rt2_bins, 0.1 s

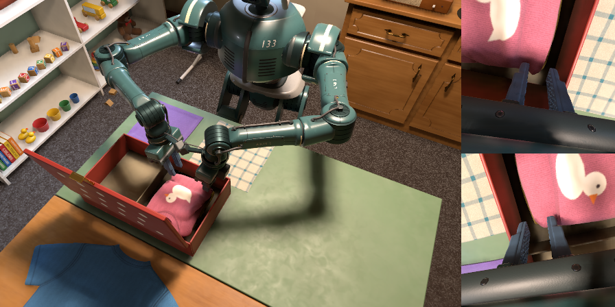R 502 -88 84, 4 22 -97, 100 -9 3, 26. L 511 30 82, 2 -16 -99, -100 8 -3, 26. Base. Camera 996 314 946, -56 -25 -79, -39 92 -1

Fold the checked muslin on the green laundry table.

0 128 128 133 128 128 128 195 128 128 133 128 128 128 195 128 128 128
